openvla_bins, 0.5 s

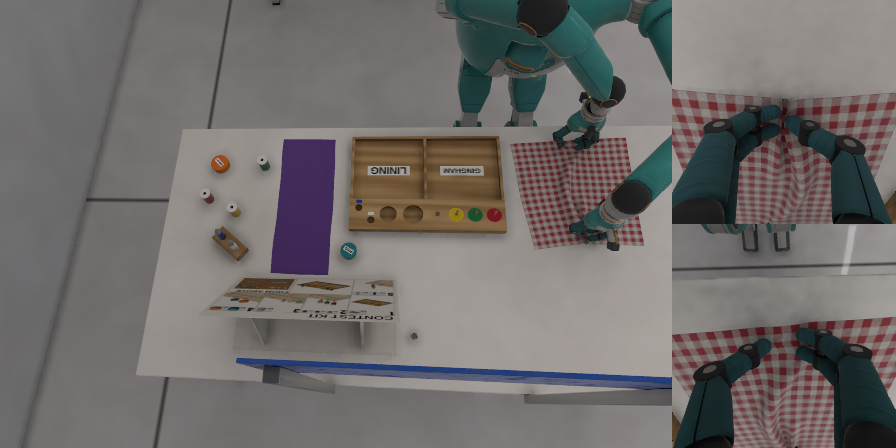R 659 -226 1311, 9 36 93, 100 -1 -9, 26, tips 0 -23 144, 12 21 145, -12 21 145. L 653 26 1217, 9 35 93, -100 1 10, 5, tips 0 10 141, 12 -12 143, -12 -12 143. Base. Camera 1216, -9 -36 -93

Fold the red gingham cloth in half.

128 128 128 128 128 128 98 128 124 129 128 132 129 128 132 129 128 128 128 128 128 128 30 128 131 130 128 127 128 128 126 129 128 128 128
